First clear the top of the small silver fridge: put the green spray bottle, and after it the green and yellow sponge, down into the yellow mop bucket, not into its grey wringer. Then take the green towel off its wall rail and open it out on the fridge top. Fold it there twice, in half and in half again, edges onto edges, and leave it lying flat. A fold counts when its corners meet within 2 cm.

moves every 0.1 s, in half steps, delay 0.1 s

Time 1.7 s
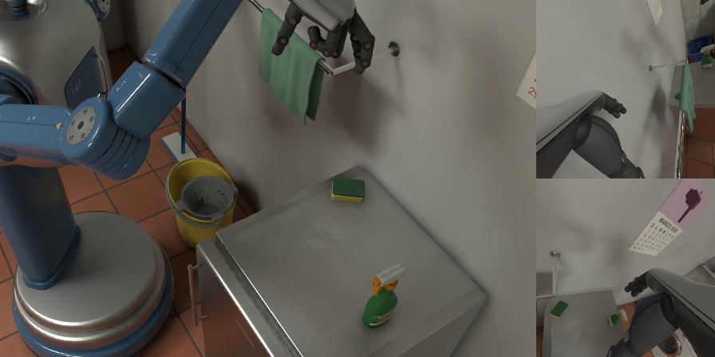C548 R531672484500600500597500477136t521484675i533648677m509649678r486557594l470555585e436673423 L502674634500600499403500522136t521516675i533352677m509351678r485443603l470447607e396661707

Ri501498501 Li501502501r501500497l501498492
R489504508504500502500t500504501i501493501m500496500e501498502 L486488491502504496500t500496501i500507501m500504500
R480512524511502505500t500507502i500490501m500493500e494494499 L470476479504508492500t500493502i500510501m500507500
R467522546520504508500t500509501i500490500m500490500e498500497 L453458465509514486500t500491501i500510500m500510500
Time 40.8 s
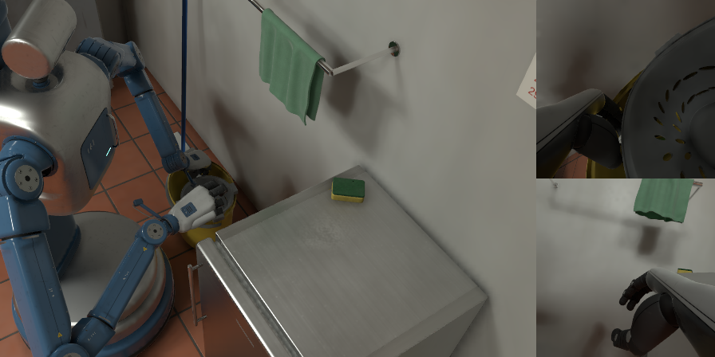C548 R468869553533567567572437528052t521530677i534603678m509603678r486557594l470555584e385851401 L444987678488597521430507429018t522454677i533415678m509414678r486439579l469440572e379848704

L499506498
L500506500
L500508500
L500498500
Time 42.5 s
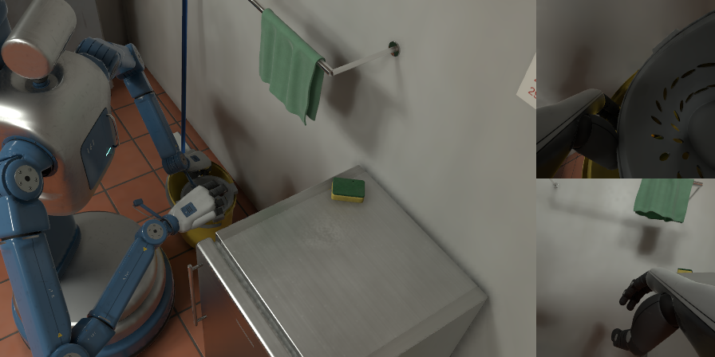C548 R468869553533567567572437528052t521530677i534603678m509603678r486557594l470555584e385852401 L444989678488597521430507429022t522456677i533412679m509412678r486439579l469440572e379849703

Lt500506500i500493500m500493500r500502503l501502503
Lt500506500m500495500r500502505l500501505
Lt500505500i500497500r500504507l501503508
Lr500502508l500501505
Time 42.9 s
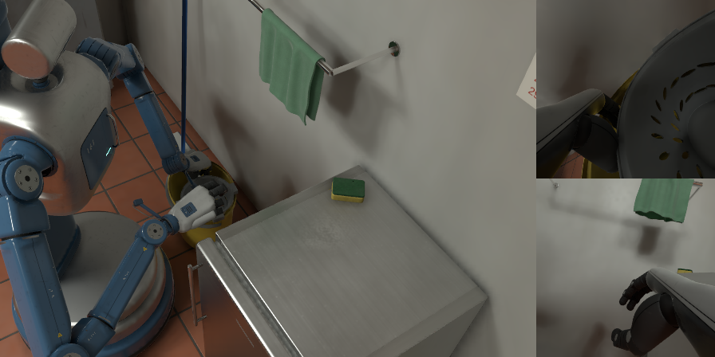C548 R468869553533567567572437528052t521530677i534603678m509603678r486557594l470555584e385852401 L444989678488597521430507429034t521462677i533406679m509406678r486441583l469442576e379849703

Lr500501506
Lr500499505l500500502
Lt500500499r500500503l501500502
Lt500499499r500500503l501500502
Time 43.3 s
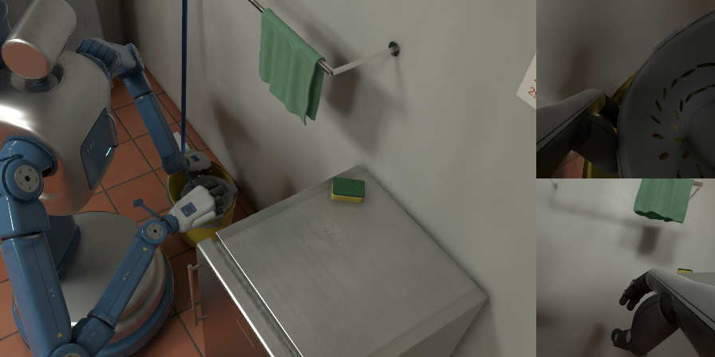C548 R468869553533567567572437528052t521530677i534603678m509603678r486557594l470555584e385852401 L444989678488597521430507429036t521463677i533406679m509406678r486443591l469443581e379849703

Ll501500502
Lt500499500
Ll500501502
Lt501499501
L500500500
L500502500t501499501l501501501
Lt500499500
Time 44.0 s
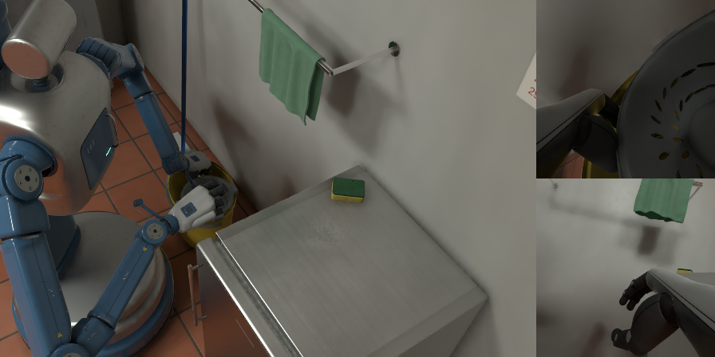C548 R468869553533567567572437528052t521530677i534603678m509603678r486557594l470555584e385852401 L444989678488597521430507429034t522462677i533406679m509406678r486443594l469444584e379849702

Lt500499500
Lt500499500
hold
L500486500
L500466500
L500440500
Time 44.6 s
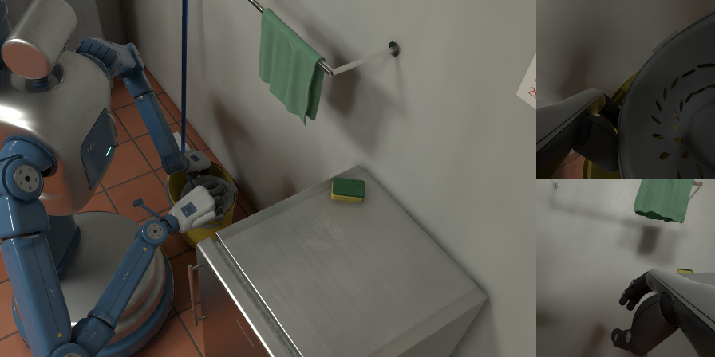C548 R468869553533567567572437528052t521530677i534603678m509603678r486557594l470555584e385852401 L444988678489597521430507429033t521460677i533406679m509406678r486443594l470445585e379849703

L499422498
L500412500e518440539
L500410500e524434540
L500410500e524432537
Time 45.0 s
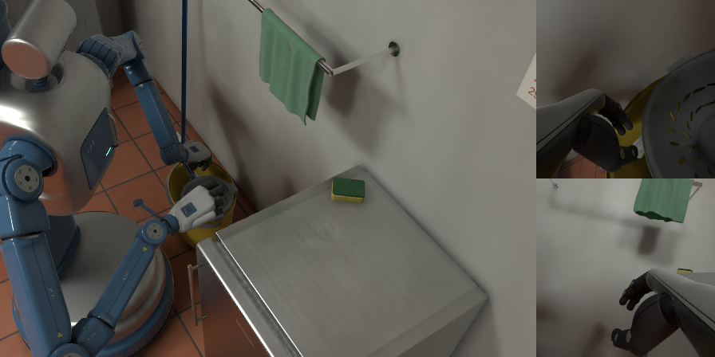C548 R468869553533567567572437528052t521530677i534603678m509603678r486557594l470555584e385852401 L444972678489597521430508429033t521460677i533406679m509406678r486443594l470445585e380839709

L500410500e525432534
L500420500e525438528
L500436500e524450522
L500458500
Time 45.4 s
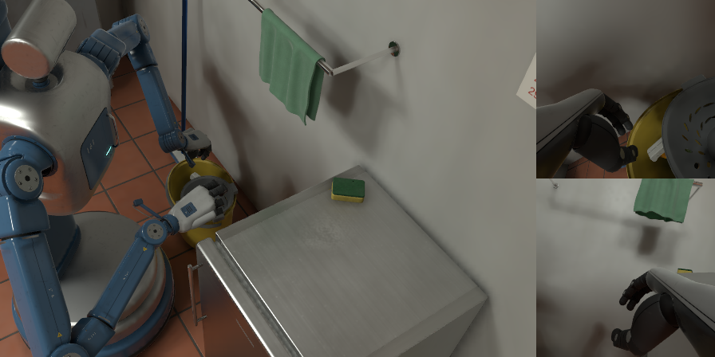C548 R468869553533567567572437528052t521530677i534603678m509603678r486557594l470556584e385851401 L444957678489597521430507429033t521460677i533406679m509406678r486443594l470445585e385825716

L497480500
hold
hold
hold
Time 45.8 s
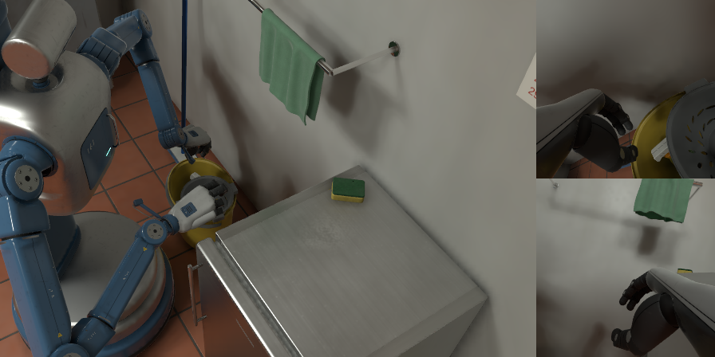C548 R468869553533567567572437528052t521530677i534603678m509603678r486557594l470555584e385852401 L444952678488597521430507429033t521460677i533406679m509406678r486443594l470445585e387821718

Lt500502500i501497500m500501499
Lt500513502i499484503m499512492
Lt500530503i497465503m498529466
Lt500546499i494458499m499530444
Lt501537497i491468495m501516444
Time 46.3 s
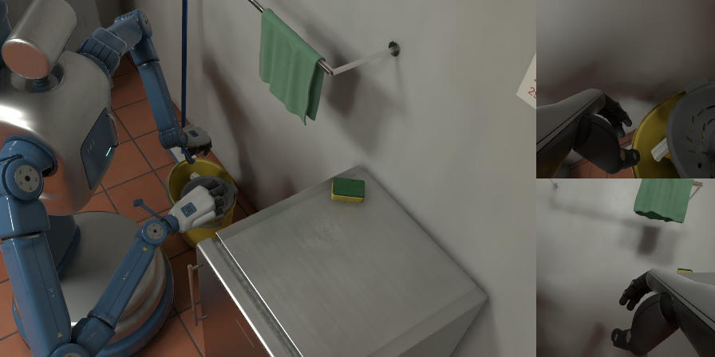C548 R468869553533567567572437528052t521530677i534603678m509603678r486557594l470555584e385852401 L444952678488597521430507429048t521475679i532387682m508423664r486443594l470445585e387821718

Lt500525496i492480495m502502466
Li494491497m501499486
hold
Lm500500498
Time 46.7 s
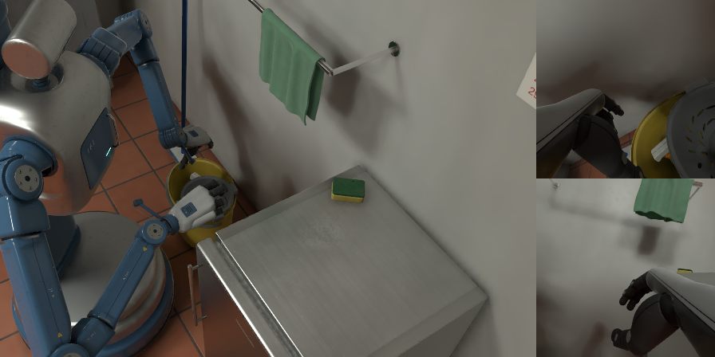C548 R468869553533567567572437528052t521530677i534603678m509603678r486557594l470555584e385852401 L444952678488597521430507429096t522514676i523353677m509438608r486443594l470445585e387821718

hold
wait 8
L519484492501506494500t500494501i500508502
L539472479500516490500t500491501i500512502
L563456467501526487500t500489501i500513501
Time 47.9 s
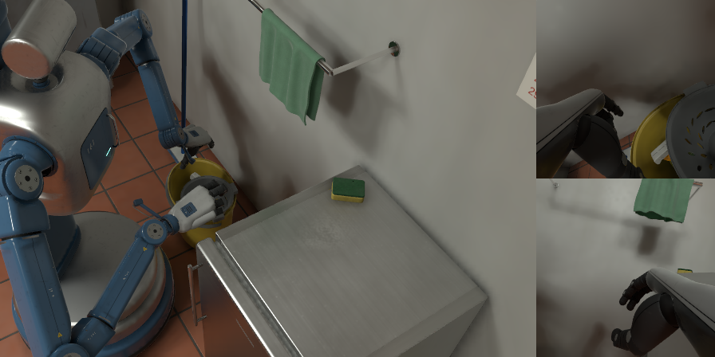C548 R468869553533567567572437528052t521530677i534603678m509603678r486557594l470555584e385852401 L447950677491597522428509431093t521512676i521357677m509438605r486443594l470445585e387821718

L575450461501532484500t500490500i500511500
L582442456502534482500t500489500i500509500
L583442455502534479500t500489500i500510500
L582438456503534480500t500489500i500510500
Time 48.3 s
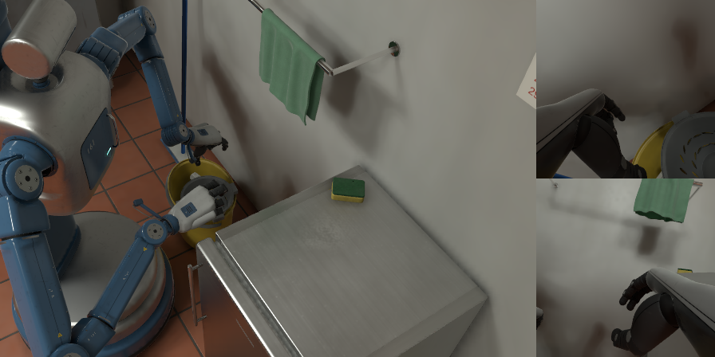C548 R468869553533567567572437528052t521530677i534603678m509603678r486557594l470555584e385852401 L463940669506597523416518448071t522497677i521372678m509438605r486443594l470445585e391818719

L579436455503536480500t500495500i500505500
L576428455506536481500t500496500i500503500e531470505
L572424456509534481500t499500500i500501500
L569420455512534482500t500494500i500507500m500500499r500500499l500500499
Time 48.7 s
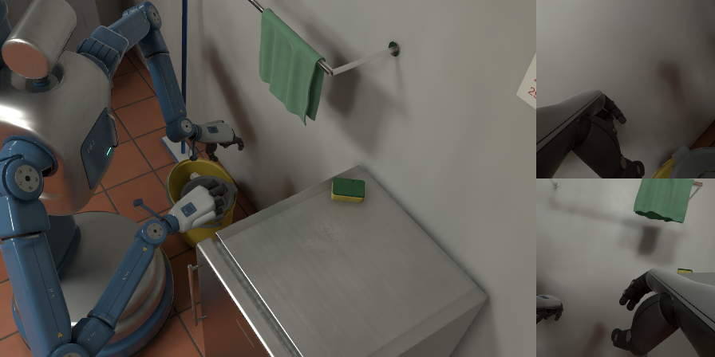C548 R468869553533567567572437528052t521530677i534603678m509603678r486557594l470555584e385852401 L480927660524594524409531471059t522489677i521380678m509438605r486443594l470445585e396814720

L564418456513534483500t500499500i500501500m500499500r500500501l500499500
L560412454515534484500t500498500i500501500m500500501r500500501l500499500
L557410456515532484500i500497500m500500501l500500501
L553408457518532484500
